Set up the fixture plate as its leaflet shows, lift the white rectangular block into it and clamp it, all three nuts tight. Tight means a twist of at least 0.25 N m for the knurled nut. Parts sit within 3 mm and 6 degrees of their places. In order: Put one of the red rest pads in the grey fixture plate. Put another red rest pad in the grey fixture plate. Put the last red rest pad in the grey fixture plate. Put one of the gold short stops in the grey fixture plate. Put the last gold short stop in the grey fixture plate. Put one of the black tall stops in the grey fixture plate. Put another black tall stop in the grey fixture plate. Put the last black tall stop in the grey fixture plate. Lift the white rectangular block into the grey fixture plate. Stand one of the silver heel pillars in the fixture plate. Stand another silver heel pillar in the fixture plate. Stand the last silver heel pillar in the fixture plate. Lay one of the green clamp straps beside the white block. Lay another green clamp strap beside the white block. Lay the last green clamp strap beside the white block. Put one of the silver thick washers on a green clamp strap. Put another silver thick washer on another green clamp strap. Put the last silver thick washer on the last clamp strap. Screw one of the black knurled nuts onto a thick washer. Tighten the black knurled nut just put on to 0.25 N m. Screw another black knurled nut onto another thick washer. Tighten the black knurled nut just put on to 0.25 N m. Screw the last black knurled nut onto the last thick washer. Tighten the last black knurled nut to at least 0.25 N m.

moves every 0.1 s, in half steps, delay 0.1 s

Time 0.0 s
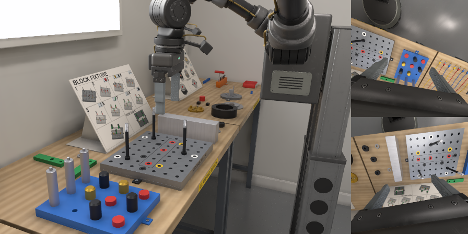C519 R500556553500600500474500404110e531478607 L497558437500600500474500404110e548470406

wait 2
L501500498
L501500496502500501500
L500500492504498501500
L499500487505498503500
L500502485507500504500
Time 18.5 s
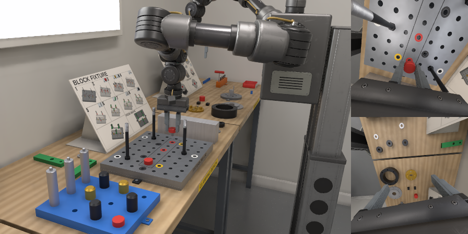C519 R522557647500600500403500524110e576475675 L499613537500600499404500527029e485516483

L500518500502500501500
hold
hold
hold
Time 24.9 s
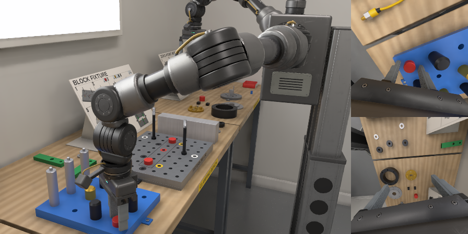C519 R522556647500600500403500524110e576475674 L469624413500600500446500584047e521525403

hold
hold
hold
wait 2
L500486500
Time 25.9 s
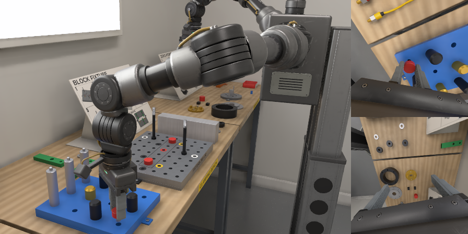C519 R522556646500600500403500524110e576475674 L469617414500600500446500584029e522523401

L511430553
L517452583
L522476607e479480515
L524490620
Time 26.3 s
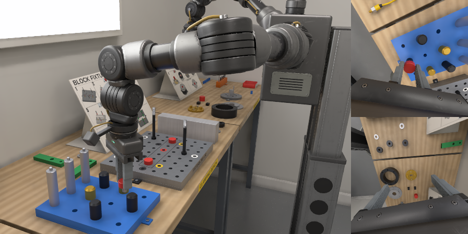C519 R522556646500600500403500524110e576475674 L472604427500600499446500584029e524518401

L527498625
L529500627
L527500625
L527500625e440474565
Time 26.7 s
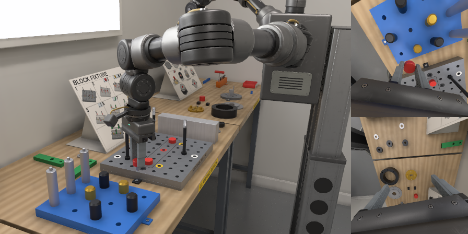C519 R522557647500600500403500524110e576475675 L477604453500600499446501584029e515516408

L529502627e433470582
L529500627e435476590
L529500627
L528500623
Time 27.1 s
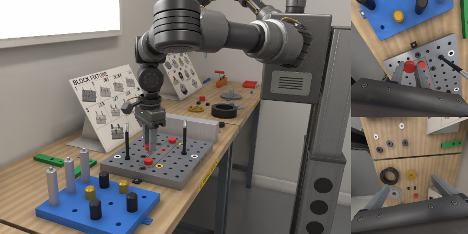C519 R522557647500600500403500524110e576475675 L483604480500600499446501584029e501511425

L528500623
L528504623
L526510621e460502620
L521534594
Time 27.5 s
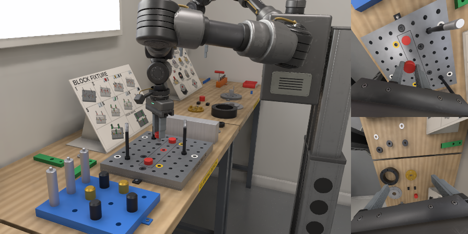C519 R522556646500600500403500524110e576475675 L489605507500600499446501584029e490511448

L516556566
L508556533
L502538509
L501518498
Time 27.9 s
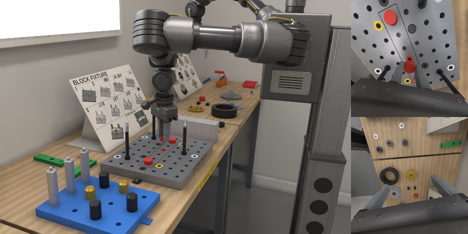C519 R522557647500600500403500524110e576474675 L492615519500600499446501584029e485517465

hold
L500498500
hold
L500502500
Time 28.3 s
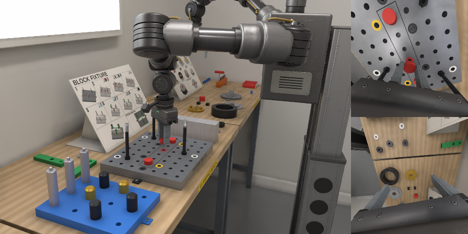C519 R522556647500600500403500524110e576474675 L492616519500600500446500584029e485519465

L500508500
L500516500
L500522500
L500524500
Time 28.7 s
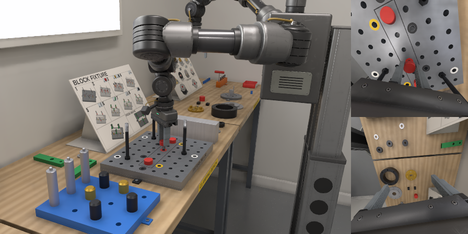C519 R522556646500600500403500524110e576474675 L492619519500600500446500584029e485521466

L500522500
L500520500
hold
hold
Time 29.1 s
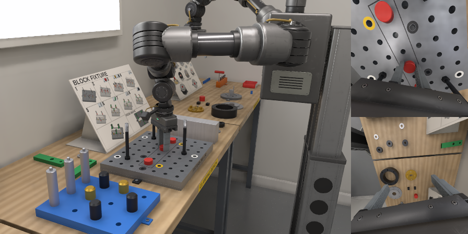C519 R522556646500600500403500524110e576474675 L492623519500600500446500584029e485525466

hold
L500502500500500500514
L500502500500500500512
hold
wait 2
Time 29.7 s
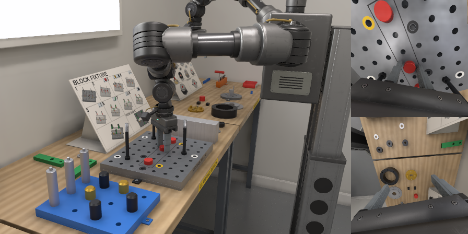C519 R522557647500600500403500524110e576474675 L492623519500600500446500584041e485525466

L502498501
L502490501
L500478500
L497458495
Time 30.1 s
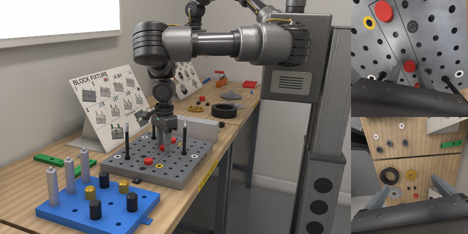C519 R522557647500600500403500524110e576474675 L492622519500600500446500584041e485525466

L493436488500502500500e505446483
L481428468500504500500
L466436441500506500500
L452456417500510500505
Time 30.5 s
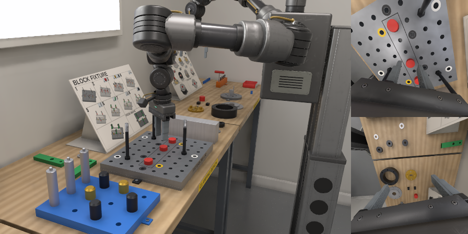C519 R522557647500600500403500524110e575474675 L489609514500600500448500586041e486515462

L442482400500512500500
L437496393500512500500
L435500392500512500500e533498420
L435500394500512500500e531496436
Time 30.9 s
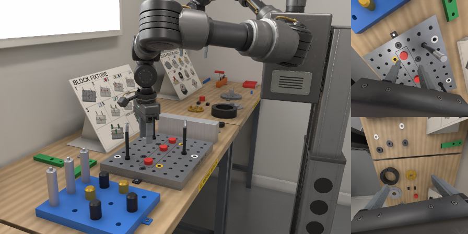C519 R522556646500600500403500524110e575474675 L476605493500600500456500590046e492511442

L435500394500512500500e529500446
L439500395500512500500e527500453
L437500393499512502500
L435500392498512501500
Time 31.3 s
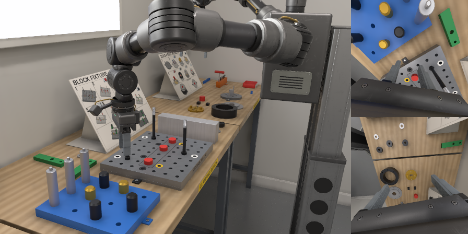C519 R522557647500600500403500524110e576474675 L462605470501600501464499593046e498511429

L435500392498514501500
L441504402499512502500
L448510414499510502500
L462518438498508501500
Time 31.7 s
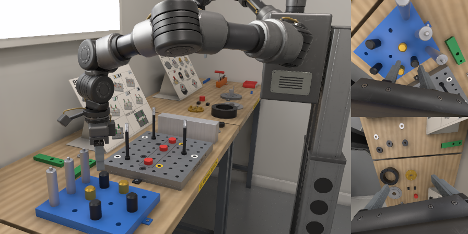C519 R522556646500600500403500524110e576474675 L449606448500600501472499596046e501512425

L481526470
L492524492
L498512499500500500500
hold
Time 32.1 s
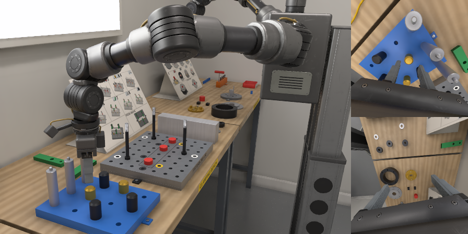C519 R522557646500600500403500524110e576474675 L445610441500600500475500597046e499515427

hold
L502512499
L501526498
L501540498
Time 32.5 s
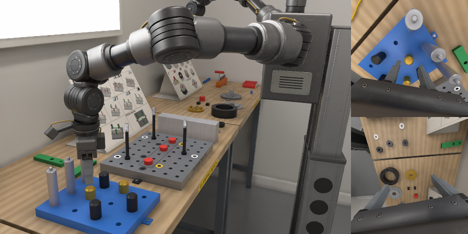C519 R522556647500600500403500524110e576474675 L445612441500600500475500597046e499516427

L499548498
L501544498
L500530500
L502514501
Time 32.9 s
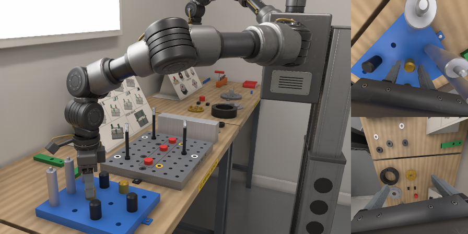C519 R522557646500600500403500524110e576474675 L445621441500600500475500597046e498522428

hold
hold
L499500502500500500470
hold
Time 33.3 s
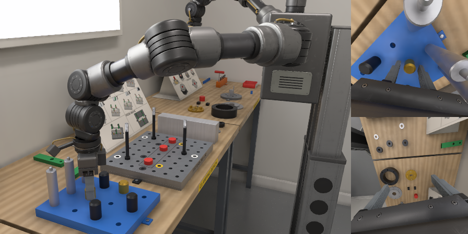C519 R522556647500600500403500524110e576474675 L445622441500600500475500597046e498523428

L500500500
hold
hold
hold
L500484500
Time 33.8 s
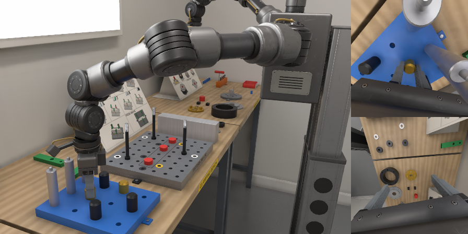C519 R522557647500600500403500524110e576474675 L445622441500600500475500597028e498523428

L500466500
L501444504
L508428510500502500500
L520424528
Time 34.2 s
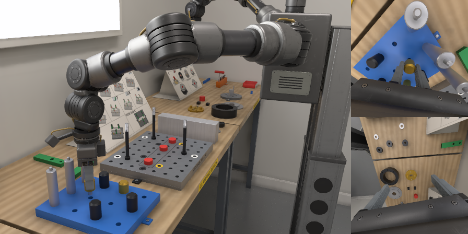C519 R522557646500600500403500524110e576474675 L445614441500600500475500597028e499519427

L535430548500504500500
L553454574500508500500
L564478593501510498500
L572492606501510498500
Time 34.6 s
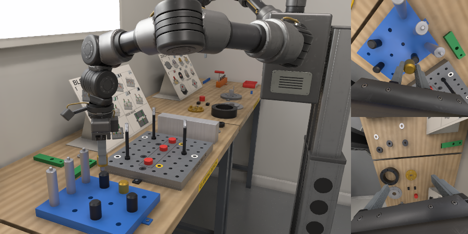C519 R522556646500600500403500524110e575474675 L454602453499600500480500598028e502512423

L572496610501510498500
L574498611501510498500e479494534
L574500611501510498500e474490545
L576500611501512498500e469492556
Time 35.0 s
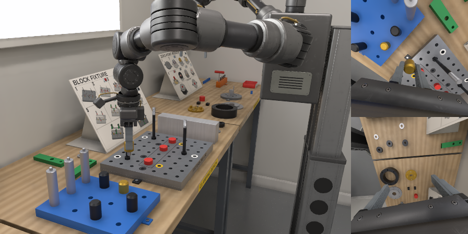C519 R522557646500600500403500524110e575474675 L469601476500600499487500599028e500510427

L576500611500512500500e464496567
L574500611502510499500e463498577
L573500608502510499500e465498588
L575500609501510498500e466498607
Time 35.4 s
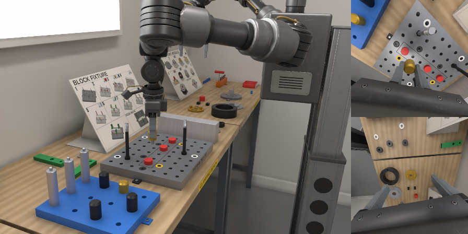C519 R522556647500600500403500524110e576474675 L485602499500600500495500600028e492509442

L575500609500510500500e470496616
L575500609500510500500e476496622
L570508603501510498500e484506622
L560532586501510498500e490528609
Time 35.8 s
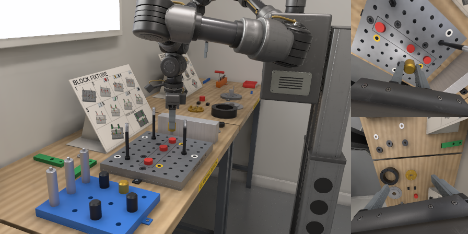C519 R522557647500600500403500524110e576475675 L501602522500600500502500600028e486509466

L542556561e495548583
L523556531
L508540510502502501500
L500520500
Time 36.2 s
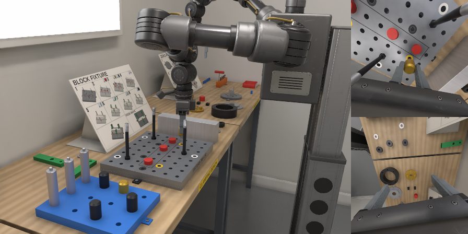C519 R522557647500600500403500524110e576475675 L509612534500600500506500600028e485516484

hold
hold
hold
L500506500
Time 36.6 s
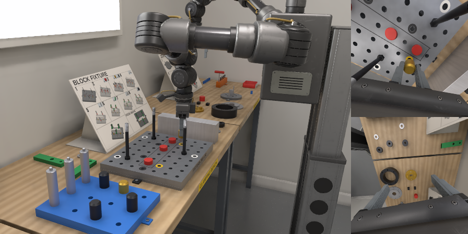C519 R522556647500600500403500524110e576475675 L509614534500600500507500600028e484519484

L501516498
L502522499
L502524499
L500522500
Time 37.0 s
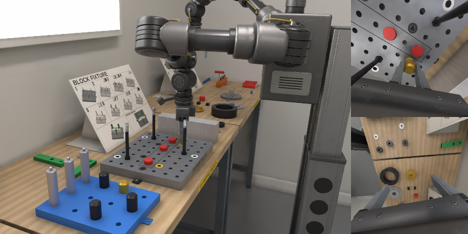C519 R522557646500600500403500524110e576475675 L509618533500600500507500600028e484521485

L500518500
L501510498
hold
L500500500
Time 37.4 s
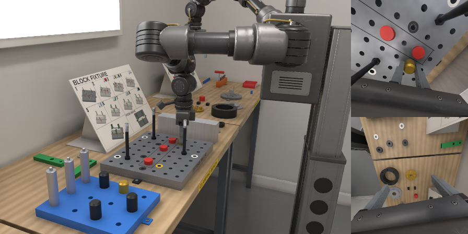C519 R522557647500600500403500524110e576475675 L509621533500600500507500600028e484525485

hold
L500500500500500500515
L500500500500500500512
hold
hold
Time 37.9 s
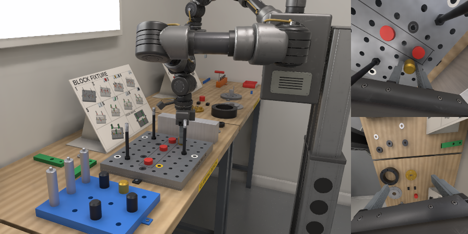C519 R522557647500600500403500524110e576475675 L509621533500600500507500600042e484525485

L500498500
L500486500
L500466500
L500434500
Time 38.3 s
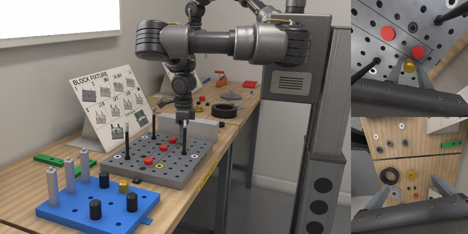C519 R522557647500600500403500524110e576475675 L509619533500600500507500600040e484524485

L499408496e505414487
L490394477e513382466
L477400453500500500506e519392437
L461434419e518438399
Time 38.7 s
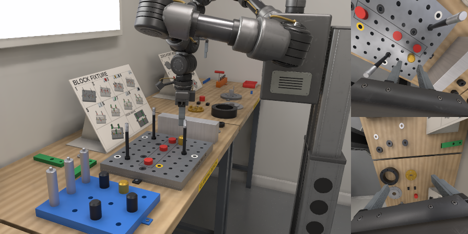C519 R522557647500600500403500524110e576475675 L507599530499600500507500600040e486507481

L447474393e517482372
L440494381e523502365
L438500380e532508372
L440502381
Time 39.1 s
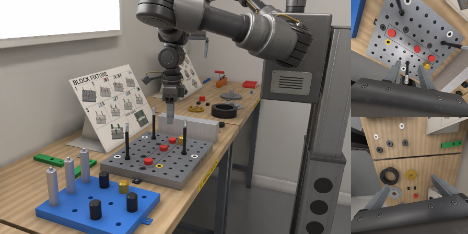C519 R522556646500600500403500524110e576474675 L496593508500600501507499600046e490499456

L444500384
L444498384
L440500381e550510414
L438500382
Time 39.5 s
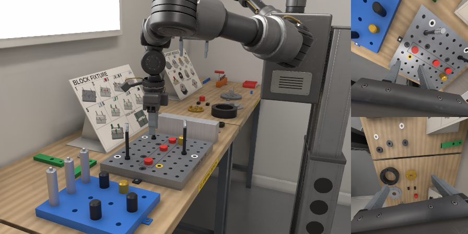C519 R522557647500600500403500524110e576475675 L483593482500600501507499600046e499503430

L440502383
L442508383
L447520395
L464554426e505522489
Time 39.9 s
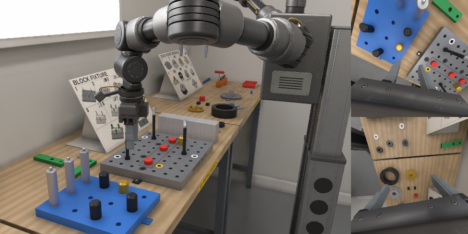C519 R522556646500600500403500524110e576475675 L470595457500600501507499600046e509506416

L479582463e491530502
L490572489e488534505
L498548499
L499522504
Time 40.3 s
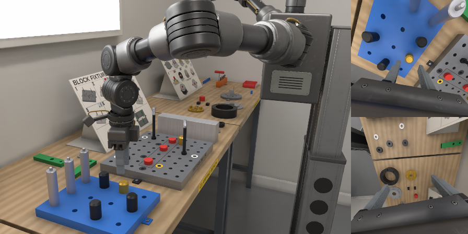C519 R522557646500600500403500524110e576474675 L466609450501600500507499600046e509512415

hold
hold
hold
hold
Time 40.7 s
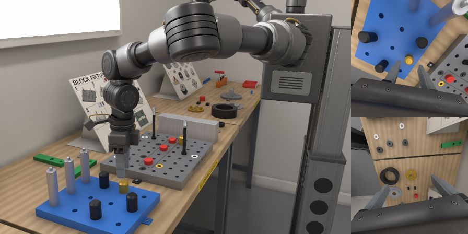C519 R522556646500600500403500524110e576475675 L466610450500600500507500600046e508514415

hold
L501512498
L501526498e499528498
L501540498e496532501
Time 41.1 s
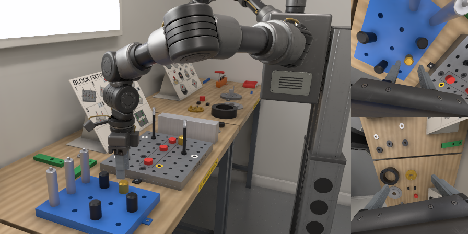C519 R522556647500600500403500524110e576474675 L466612450500600500507500600046e508514415

L501546496
L501542498
L500530500
L502516501
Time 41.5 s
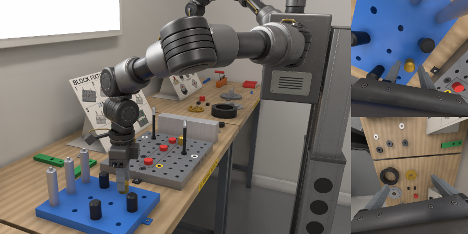C519 R522556646500600500403500524110e576475675 L466621449500600500507500600046e507520416

hold
hold
L500500500500500500470
hold
hold
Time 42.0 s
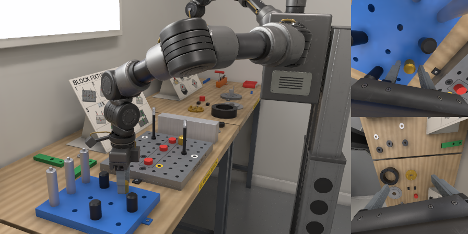C519 R522556646500600500403500524110e576475675 L466622449500600500507500600046e507521416

hold
hold
hold
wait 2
L500486500
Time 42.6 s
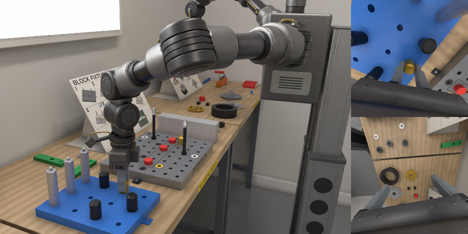C519 R522557646500600500403500524110e576475675 L466622449500600500507500600028e507521416

L501470502
L508452517
L522444535
L540462566
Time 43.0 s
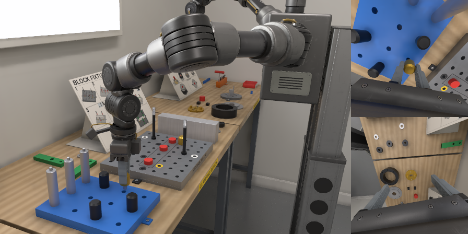C519 R522556646500600500403500524110e576475675 L468615452500600500507500600028e508519415

L556486593
L563498606e466494545
L564500604e461494554
L561498599e459498562
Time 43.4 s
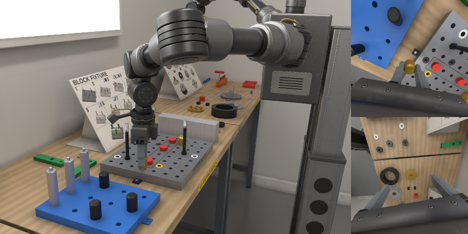C519 R522557647500600500403500524110e576475675 L480612471499600500507500600028e504516420

L552500584e462500558
L537506557
L519510530
L507508512
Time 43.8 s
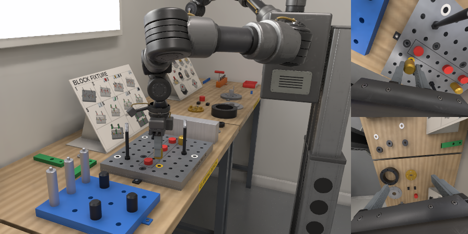C519 R522557647500600500403500524110e575474675 L489613487500600500507500600028e496516432

L501500502
hold
hold
L500506500
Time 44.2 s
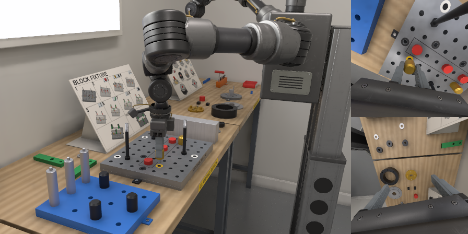C519 R522556646500600500403500524110e575474675 L490614487500600500507500600028e495517433

L498516499
L498524499
L500526500
L500522500
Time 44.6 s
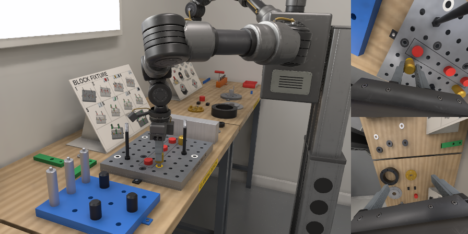C519 R522557647500600500403500524110e575474675 L489618487500600500507500600028e495519434

L500518500
hold
hold
hold
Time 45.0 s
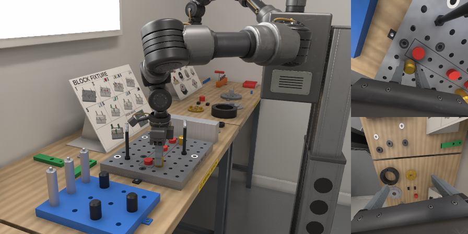C519 R522556646500600500403500524110e575474675 L489621487500600500507500600028e495522434

L500500500500500500515
L500500500500500500512
hold
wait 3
L502492499
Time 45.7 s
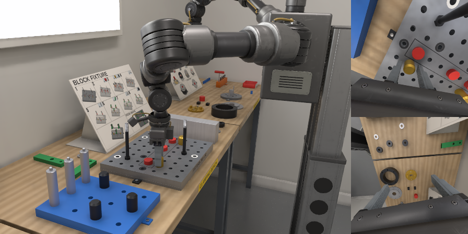C519 R522557647500600500403500524110e575474675 L489621487500600500507500600040e495522434

L502480499
L500458500
L498432499
L488428476e521448476
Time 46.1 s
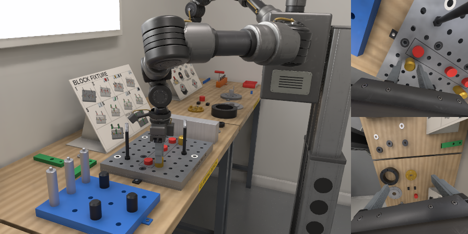C519 R522557646500600500403500524110e575474675 L489616487500600500507500600040e495519433

L467446438
L452470407500500500506
L445490395
L444500390
